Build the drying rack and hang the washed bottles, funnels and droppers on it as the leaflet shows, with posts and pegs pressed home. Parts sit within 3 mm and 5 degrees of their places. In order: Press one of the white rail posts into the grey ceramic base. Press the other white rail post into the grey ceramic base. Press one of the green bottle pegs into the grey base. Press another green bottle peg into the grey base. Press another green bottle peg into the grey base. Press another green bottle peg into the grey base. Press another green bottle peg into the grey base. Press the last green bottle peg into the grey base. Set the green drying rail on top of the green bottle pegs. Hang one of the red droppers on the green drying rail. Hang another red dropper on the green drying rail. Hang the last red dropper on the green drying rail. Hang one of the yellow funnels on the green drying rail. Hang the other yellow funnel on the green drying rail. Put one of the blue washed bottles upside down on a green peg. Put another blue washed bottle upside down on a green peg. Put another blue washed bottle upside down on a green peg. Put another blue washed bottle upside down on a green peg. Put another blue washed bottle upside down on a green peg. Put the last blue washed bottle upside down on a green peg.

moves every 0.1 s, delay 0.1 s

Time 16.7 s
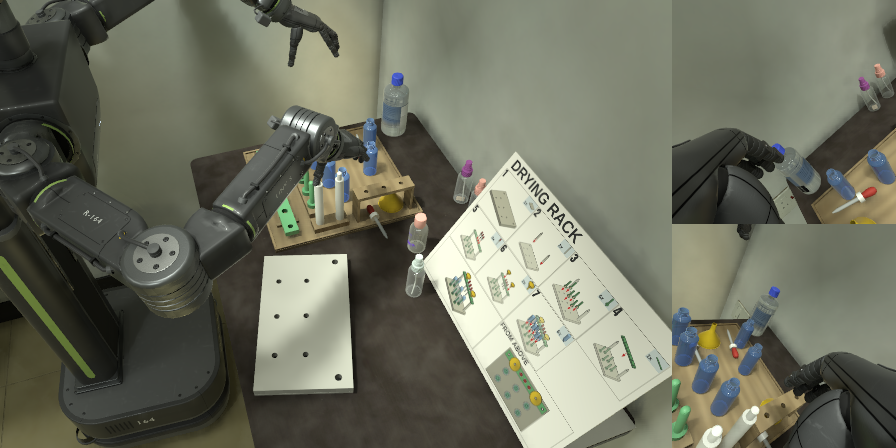C549 R496670437492599512566496575081t513490603i518589604m503590605r489590602l476588586e442637351 L484655506512599494403510477081t513510603i518411604m503410605r489410602l476412586e403626558

R503494522490492492500e512479523
R501496512494496495500
hold
hold
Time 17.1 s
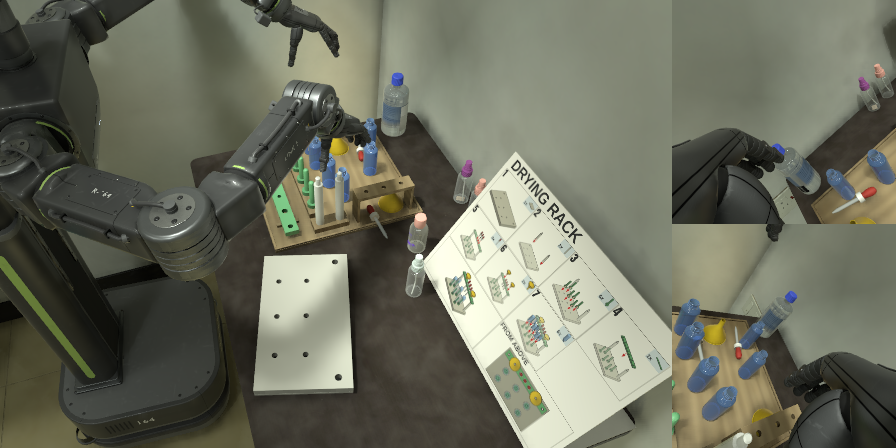C549 R497669444499600500559500581081t513490603i518589604m503590605r489590602l476588586e447629360 L484655506512599494403510477081t513510603i518411604m503410605r489410602l476412586e403626558

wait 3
R498499503
R497498504
hold
hold
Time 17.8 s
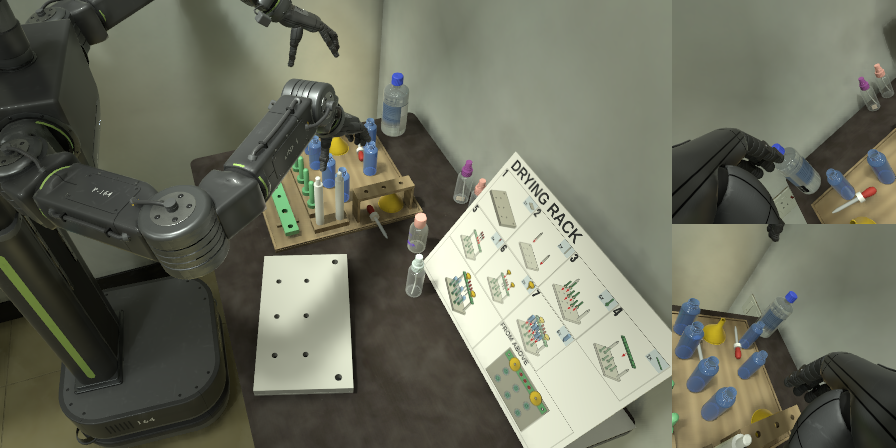C549 R497668444500600500559500581081t513490603i518589604m503590605r489590602l476588586e447628361 L484655506512599494403510477081t513510603i518411604m503410605r489410602l476412586e403626558

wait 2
R498499503 L498500503
R498499504 L498500505 B500498500
R497499507 L497500507 B500496500
R497499508 L497500509 B500494500
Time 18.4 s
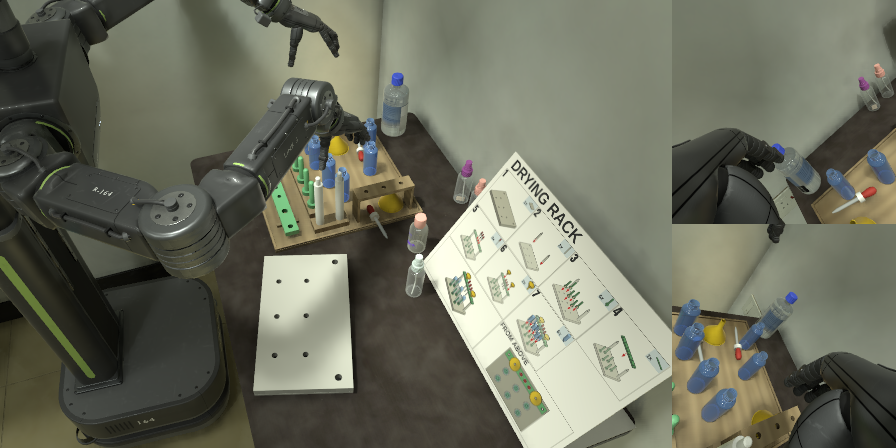C549 R497668444500600500559500581081t513490603i518589604m503590605r489590602l476588586e447628361 L484655506512599494403510477081t513510603i518411604m503410605r489410602l476412586e403626558

R496499510 L496499510 B500492500
R496499511 L496499511 B500491500
R495499512 L495499511 B500489499
R496499513 L496499513 B500488499
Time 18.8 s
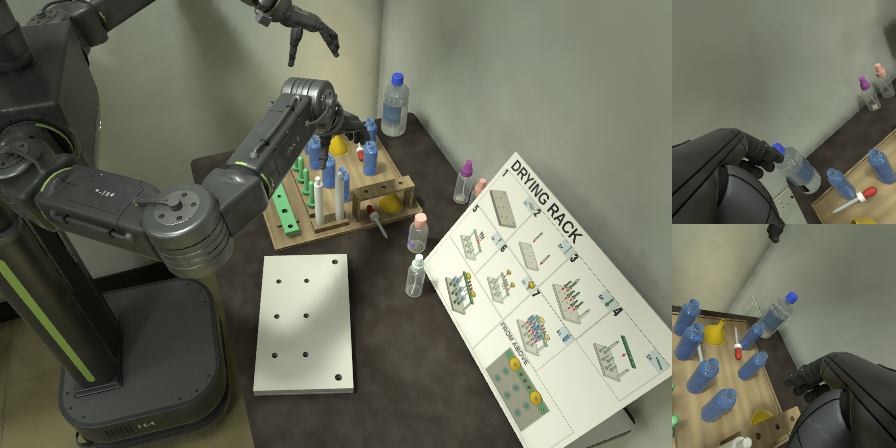C549 R497668445500600500559500581081t513490603i518589604m503590605r489590602l476588586e449628359 L484655506512599494403510477081t513510603i518411604m503410605r489410602l476412586e402626556

R495500514 L496499514 B500487500
R495500515 L495499516 B500486500
R494499517 L494500518 B500485500
R494499518 L494500518 B500485499
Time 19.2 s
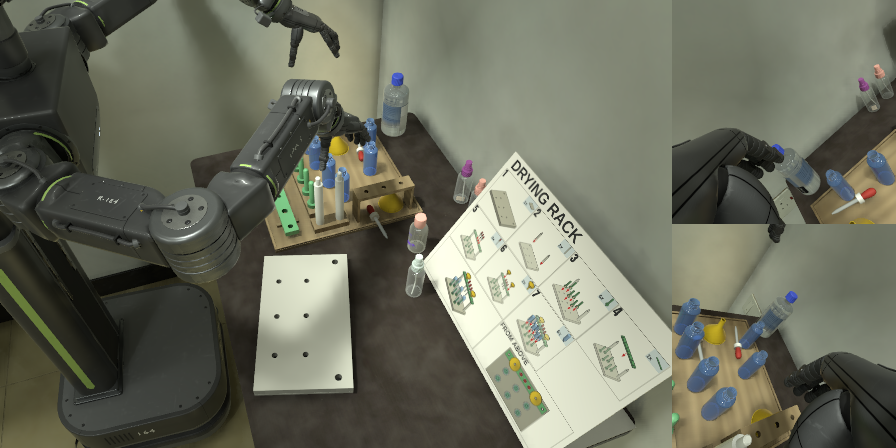C549 R497668444500600500559500581081t513490603i518589604m503590605r489590602l476588586e452628357 L484655506512599494403510477081t513510603i518411604m503410605r489410602l476412586e400627553

R494499519 L494500518 B500484499
R494499519 L494499519 B500483500
R494499519e505496516 L494499519 B500483500
R494499519e505495517 L494499519e487500507 B500484500
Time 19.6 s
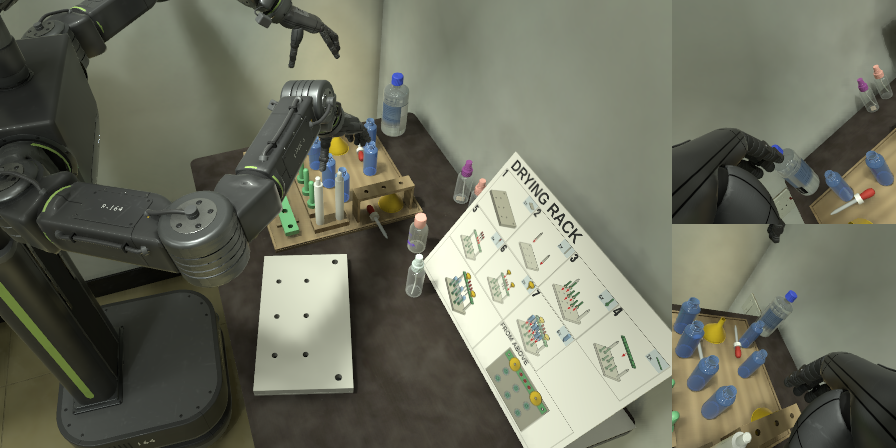C549 R497668443500600500559500581081t513490603i518589604m503590605r489590602l476588586e455627355 L485655505512599494403510477081t513510603i518411604m503410605r489410602l476412586e398628549

R494499520 L494499519 B500484500
R494500520 L494499520 B500484500
R494500518 L494499518 B500485500
R495500517 L495499517 B500486500
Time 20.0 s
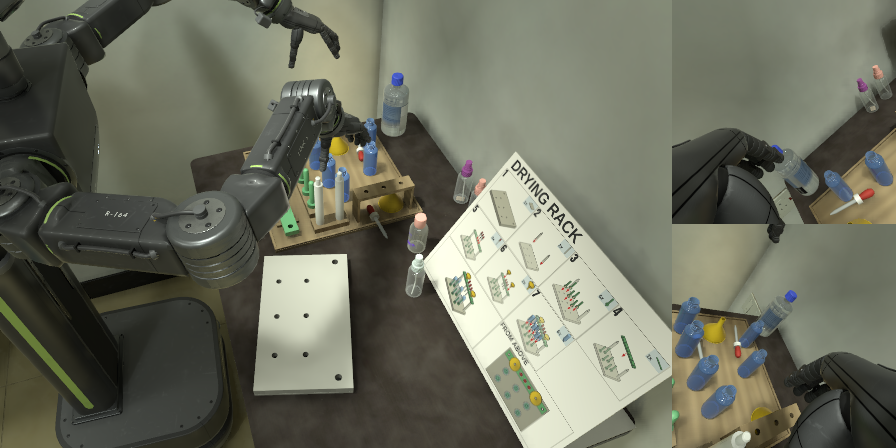C549 R497668443500600500559500581081t513490603i518589604m503590605r489590602l476588586e458626354 L485655505512599493403510477081t513510603i518411604m503410605r489410602l476412586e395629545

R495499516 L495499516 B500487500
R495499515 L495499516 B500487500
R495499513 L495499514 B500488500
R496499511 L496499512 B500490500
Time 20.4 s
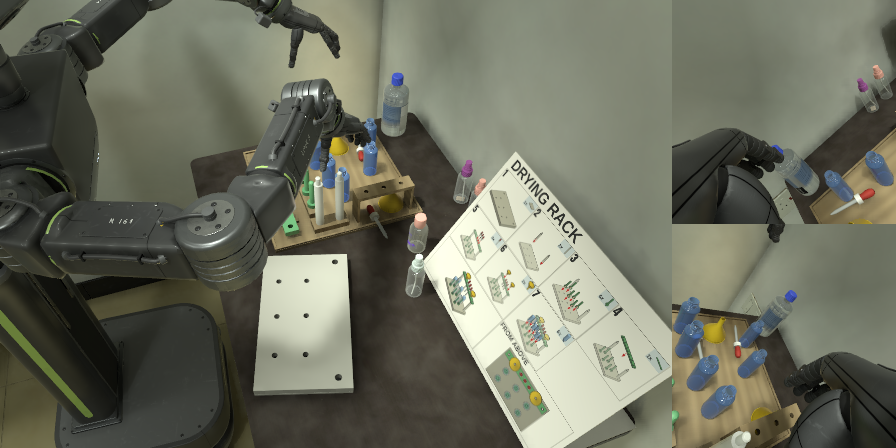C549 R497668443500600500559500581081t513490603i518589604m503590605r489590602l476588586e461626353 L485655505512599494403510477081t513510603i518411604m503410605r489410602l476412586e393629541

R496499510 L497499510 B500492499
R496500509 L497500509 B500494500
R497500507 L497500507 B500495500
B500496500
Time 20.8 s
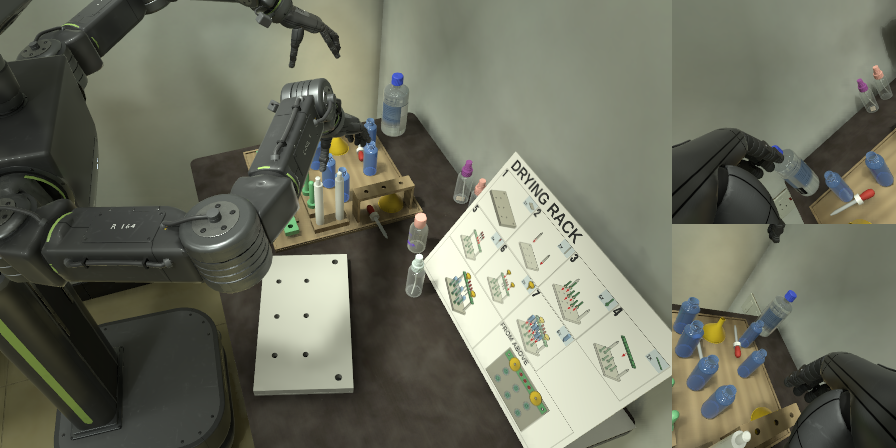C549 R497668443500600500559500581081t513490603i518589604m503590605r489590602l476588586e462626352 L485655505512599494403510477081t513510603i518411604m503410605r489410602l476412586e391630539

R499499502 L498499501
R499499500
L499499500
hold
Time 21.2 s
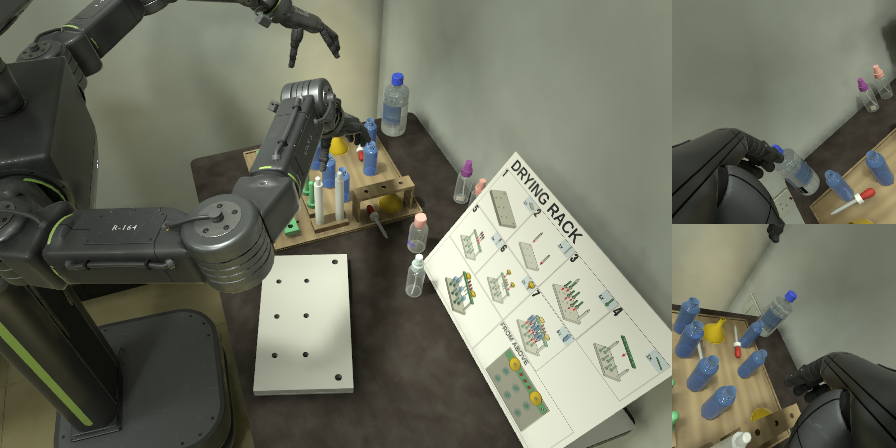C549 R497668444500600500559500581081t513490603i518589604m503590605r489590602l476588586e463626352 L485655505512599494403510477081t513510603i518411604m503410605r489410602l476412586e391630538

hold
hold
R499503499t500503501i500496501m500496500r500496500l500497502
R499507499t500509501i500491501m500491500r500491500l500493504
R499514499t500512501i500487501m500488500r500488500l500491504
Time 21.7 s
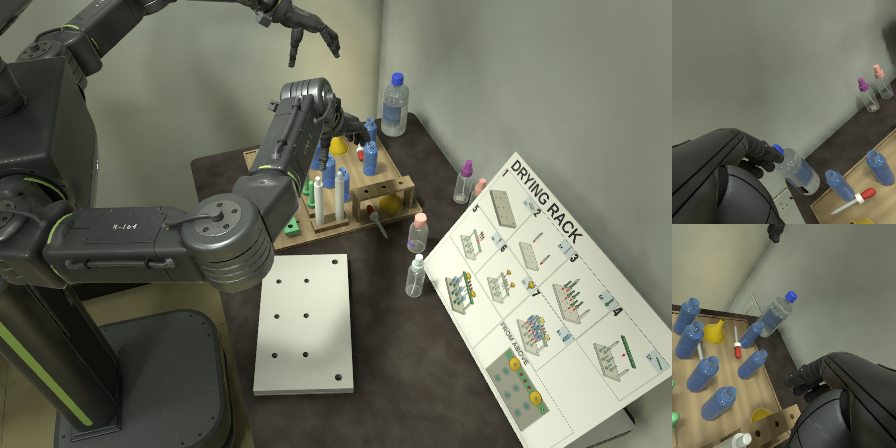C549 R497668444500600500559500581081t513490603i518588605m503589605r490589602l476587586e463626352 L485655506512599494403510477081t513510603i518411604m503410605r489410602l476412586e391630538

R500518498t500512500i500488500m500488500r500488500l501490504
R499523498t500511500i500489500m500488500r500488500l501491502
R499525498t500511500i500489500m500488500r500488500l500491501
R498527499t500506500i500498500m500499500r500494500
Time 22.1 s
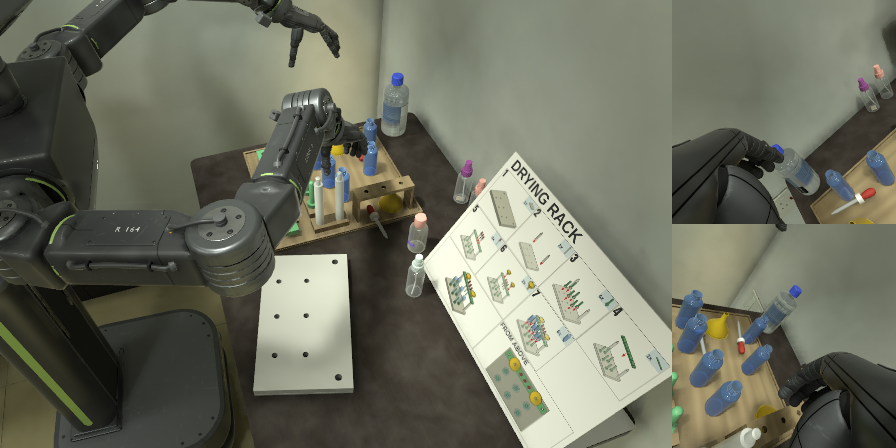C549 R497674444500600500559500581055t513505605i518572606m503573605r490573602l477575591e463629352 L485655506512599494403510477081t513510603i518411604m503410605r489410602l476412586e391630538

R498527500t501521497i500491499m500496499r500495500l500495500
R499526500t500502500i500497500m500496500l500496500
R499524499t500499500
R499519499t499495501i500501500l500499500e501508503
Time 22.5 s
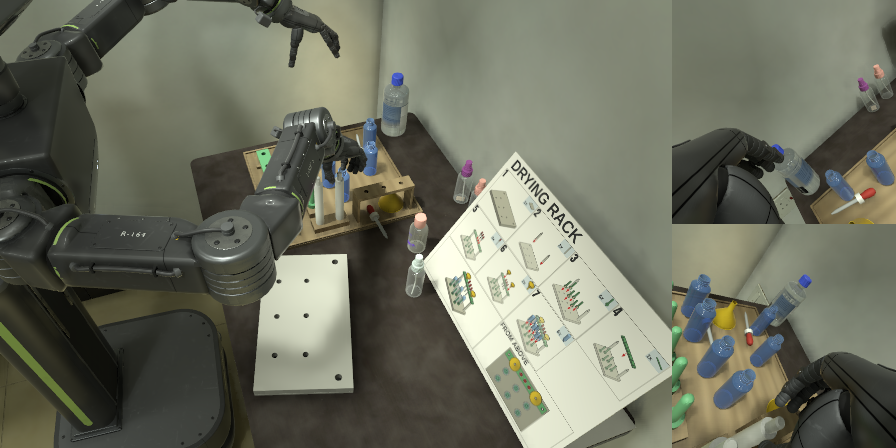C549 R497683444500600500559500581032t513520604i518563605m503566605r490565602l477567592e464633352 L485655506512599494403510477081t513510603i518411604m503410605r489410602l476412586e391630538

R498515499m500499500e501505503
hold
hold
hold
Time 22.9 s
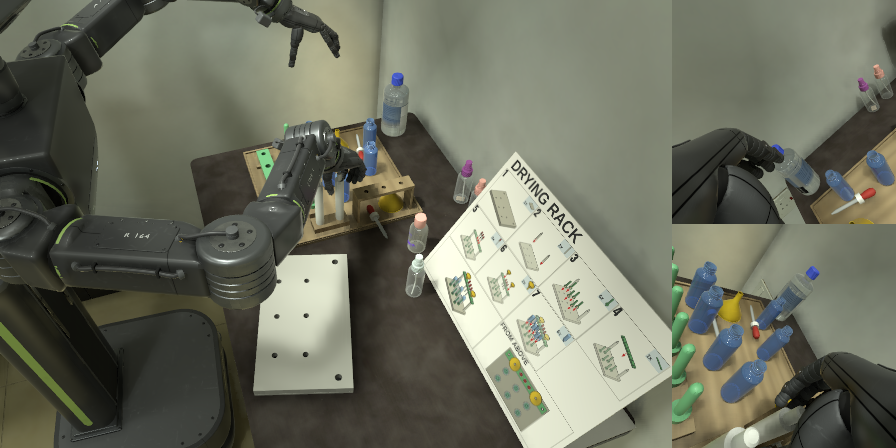C549 R497689444500600500559500581036t512515605i518564605m503564605r490564602l477566592e464635352 L485655506512599494403510477081t513510603i518411604m503410605r489410602l476412586e391630538

hold
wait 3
R500499497
hold
R500500497
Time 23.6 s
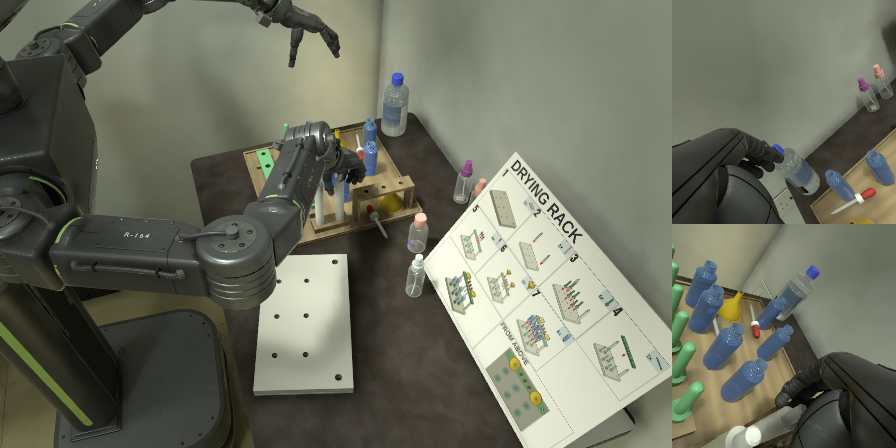C549 R497689443500600500559500581036t512515605i518564605m503564605r490564602l477566592e464635352 L485655506512599494403510477081t513510603i518411604m503410605r489410602l476412586e391630538

hold
hold
hold
R499499501
R500500503
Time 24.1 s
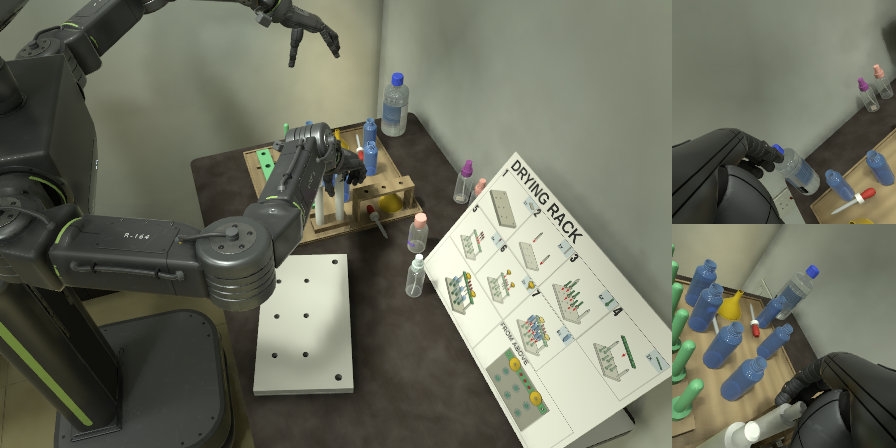C549 R497689443500600500559500581036t512515605i518564605m503564605r490564602l477566592e464636352 L485655506512599494403510477081t513510603i518411604m503410605r489410602l476412586e391630538

R500500503
hold
hold
hold
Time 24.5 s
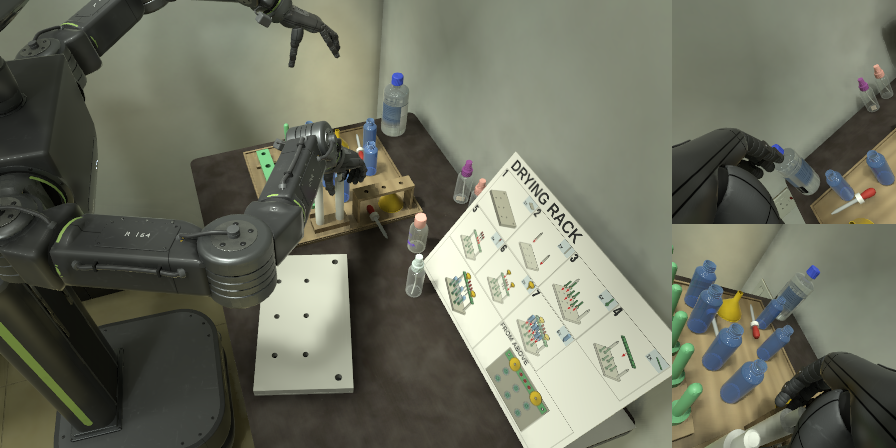C549 R498690444500600500559500581036t512515605i518564605m503564605r490564602l477566592e464636353 L485655506512599494403510477081t513510603i518411604m503410605r489410602l476412586e391630538

Rt500503500i500497500m500497500r500497500l500496500
Rt500506500i500495500m500495500r500495500l500494500
Ri500495500m500495500r500495500l500494500
Rt500505500i500495500m500495500r500495500l500495500
Rt500505500i500495500m500495500r500495500l500495500
Rt500505500i500495500m500495500r500495500l500495500
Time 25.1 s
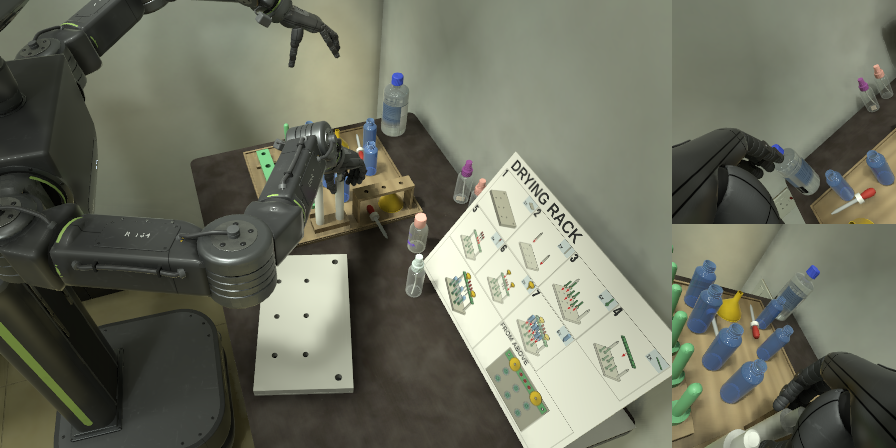C549 R498690444500600500559500581025t512521605i518558605m503558605r490559602l477559592e464636353 L485655506512599494403510477081t513510603i518411604m503410605r489410602l476412586e391630538

Rt500505500i500495500m500495500r500495500l500495500
Rt500505500i500495500m500495500r500495500l500495500
Rm500495500r500495500l500495500
Rt500500499i500500499m500495500r500494500l500495500
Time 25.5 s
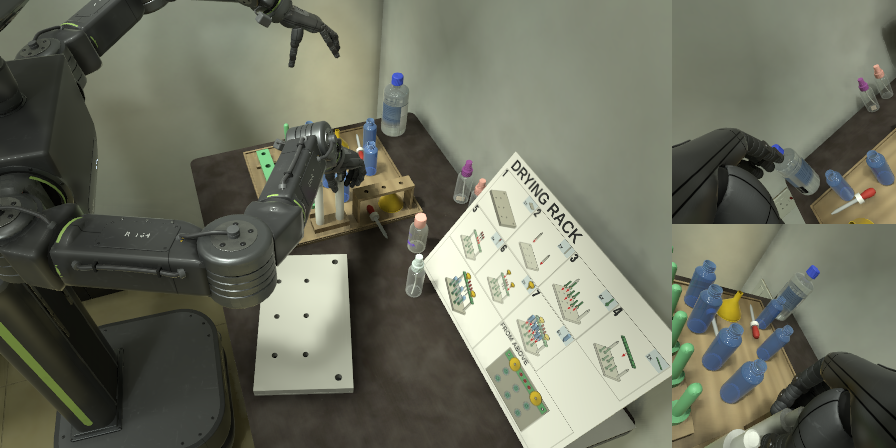C549 R498690444500600500559500581014t512526605i518553606m503552605r490552602l476552592e464636353 L485655506512599494403510477081t513510603i518411604m503410605r489410602l476412586e391630538

Rt501512496i500494498m500498499r500495500
Rt503530487i499485495m500494497
Rt505535482i499482493m500492495
Ri499480492m501490495
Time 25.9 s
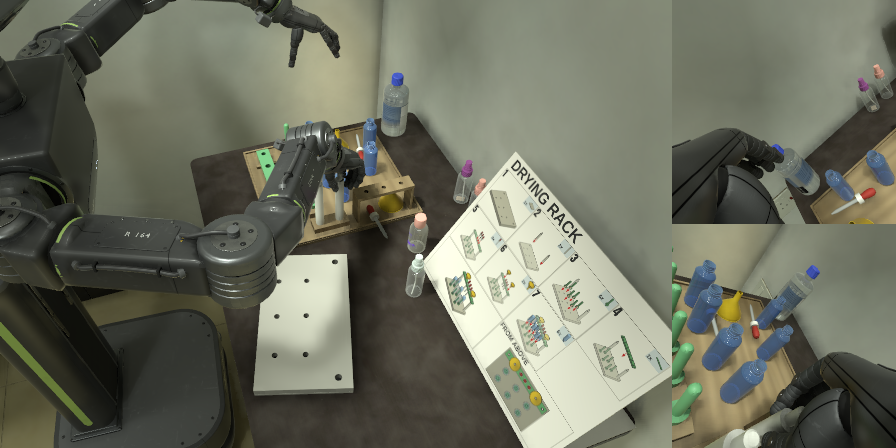C549 R498690444500600500559500581011t512529604i518552606m503551606r490546602l476548592e464636353 L485655506512599494403510477081t513510603i518411604m503410605r489410602l476412586e391630538

Rt505531483i499478490m501489494r500499500l500499500
Rt504530484m501488494
Rm501487494
hold
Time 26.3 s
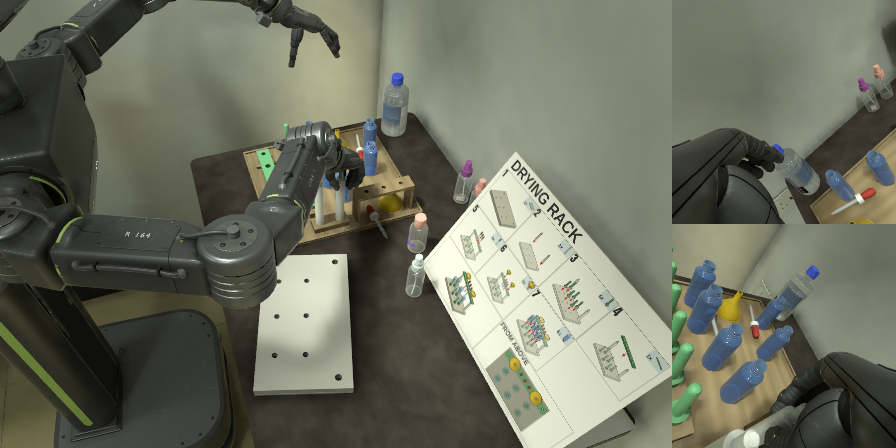C549 R498690444500600500559500581009t513531604i515553606m502552605r490545602l476547592e464636353 L485655506512599494403510477081t513510603i518411604m503410605r489410602l476412586e391630538

Rt503529485m502489495
hold
Rt499529485
hold
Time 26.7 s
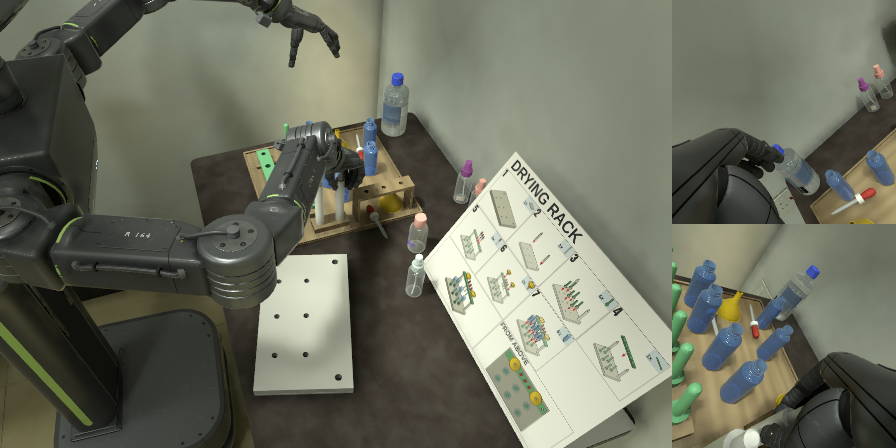C549 R498690444500600500559500581009t516531604i513553605m502550605r490545602l476547592e464636353 L485655506512599494403510477081t513510603i518411604m503410605r489410602l476412586e391630538

R499498499
R499495499t497529485
R499491499
R499489499
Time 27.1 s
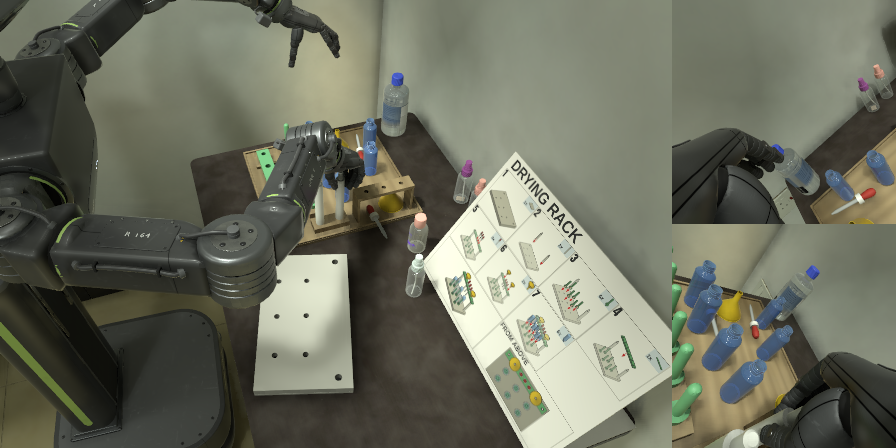C549 R498689444500600500559500581009t516531604i514553605m502550605r490545602l476547592e464636353 L485655506512599494403510477081t513510603i518411604m503410605r489410602l476412586e391630538

R499488499t496529485i503477490
R499487499
R499486499
R499486500i500479491m502487493
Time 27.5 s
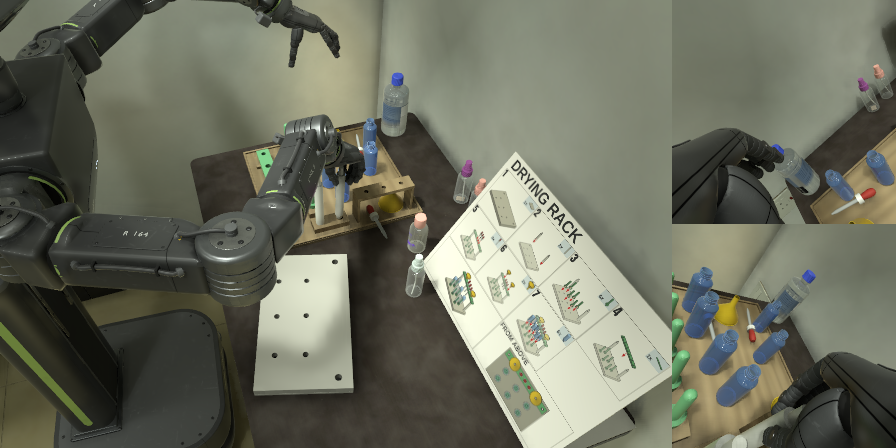C549 R498686444500600500559500581009t512531604i517552606m502552606r490545602l476547592e464634353 L485655506512599494403510477081t513510603i518411604m503410605r489410602l476412586e391630538

R499488500t504528486i499482492m502484492
R499492500t510528486i501483492
R499495499t515528487i502485494
Rt516528487i498493497m499482491
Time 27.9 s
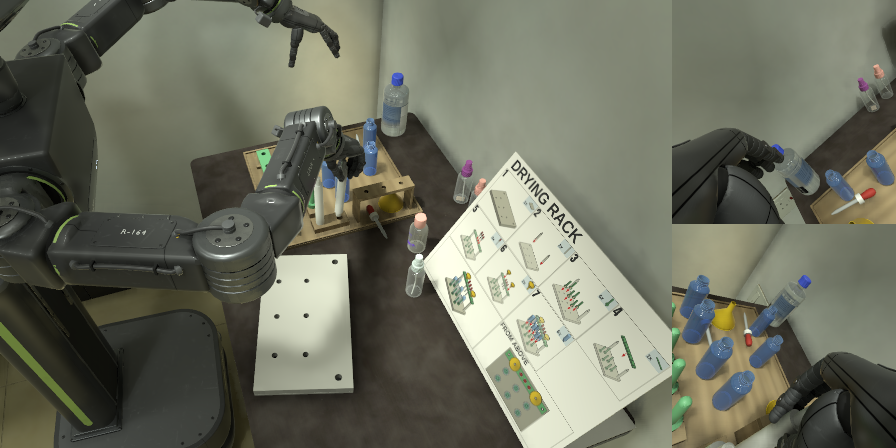C549 R498682444500600500559500581005t500532602i519544603m505555606r490545602l476547592e464632353 L485655506512599494403510477081t513510603i518411604m503410605r489410602l476412586e391630538

Ri498501501m498478489r500499500
Rt515527487
Rt516527487i499499500m497476488
R500500498t519527487i500501501m494476488
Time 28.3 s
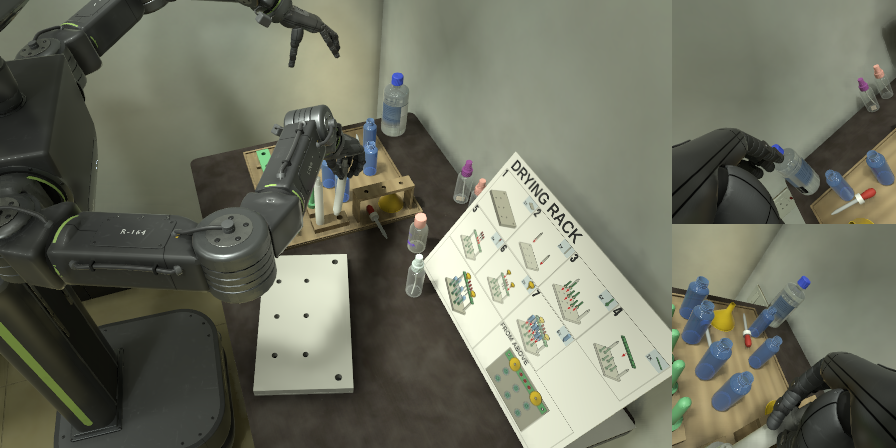C549 R497681444500600500559500581001t502534602i517539601m510556606r490544602l476547592e464632353 L485655506512599494403510477081t513510603i518411604m503410605r489410602l476412586e391630538

R500499494500501500500
R501499489500502499500t517528486i499496498m500476488
R503498481501504499500t511526486i499493497
R505498472501506498500t504522489i498488494m502478489r500499500l501498500
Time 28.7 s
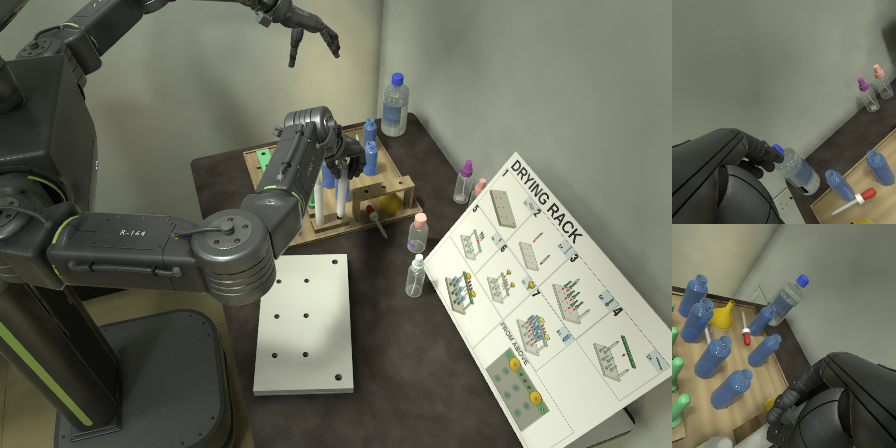C549 R498681443500600500560500580002t515536603i518544604m502556607r490544602l476547592e464632351 L485655506512599494403510477081t513510603i518411604m503410605r489410602l476412586e391630538

R506498462501508498500t501522489i499486493e492498469
R506498454501509498500t500526485m504487495e489497463
R503498446501510498500t502525483i503483492r500499500l500499500
R499499441501511497500t503528481i503479491m500501503
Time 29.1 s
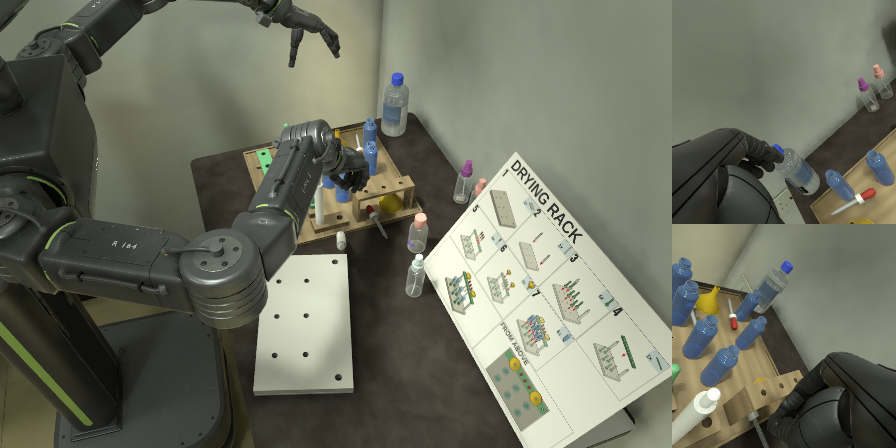C549 R500681432503600501566497575000t515541601i514547604m504536598r490543602l477545592e461632342 L485655506512599494403510477081t513510603i518411604m503410605r489410602l476412586e391630538

R496500438501511497500t498494504i504496500m500504505l500499500
R495500438501511497500i502494500
R494501438501511498500i501493499
R493502439501511498500t501515493i499488495m500498499e467503456
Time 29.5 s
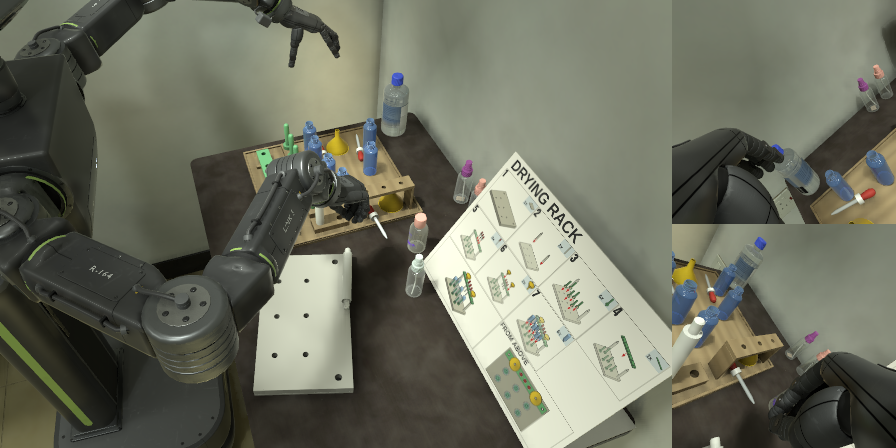C549 R500681412507600502575493566000t514539604i518548606m504541604r490542602l477544592e453633324 L485655505512599494403510477081t513510603i518411604m503410605r489410602l476412586e391629538

R493502440501511498500t504532480i498480490m500492496
R494501440501512498500t507540469i498474485m501489494
R494501440500512498500t507536471
R494501439500511497500t507526479i497478487m502494496
